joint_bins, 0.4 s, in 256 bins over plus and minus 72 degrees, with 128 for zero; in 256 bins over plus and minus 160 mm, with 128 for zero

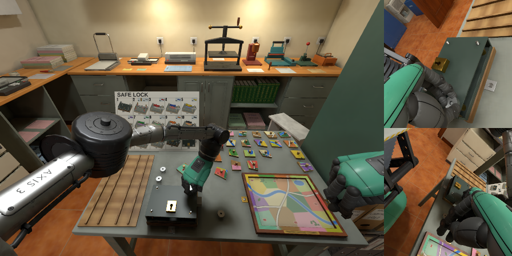R joints 7 55 18 129 105 -105 -48, 296 -261 1082, 0 0 -100, -2 100 0, 0, tips 15 66 114, 23 43 122, 5 41 120, -10 43 56, -22 42 51. L joints 85 1 -112 54 106 -102 -164, 447 47 877, 1 -1 -100, 81 -59 1, 6, tips 21 -37 122, 23 -59 126, 4 -55 125, -10 -43 56, -22 -42 51. Torso joints 325. Base. Head 6 34. Camera 111 8 1396, 80 9 -60, 11 -99 -1

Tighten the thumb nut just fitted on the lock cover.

128 128 128 128 128 128 128 0 128 126 129 128 129 129 128 128 128 128 128 128 128 128 128 128 128 128 128 128 128 128 0 128 128 128 128 130 128 129 129 128 128 128 128 128 128 128 128 128 128 128 128 128
